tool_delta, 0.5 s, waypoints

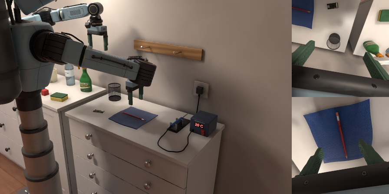R -50 561 1278, 0 100 0, -58 0 -82, 79. L -271 319 1476, 0 100 0, -81 0 59, 110. Camera 673, 0 39 92, 100 -1 0

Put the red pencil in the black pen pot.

R431500548501500501459 L500513464
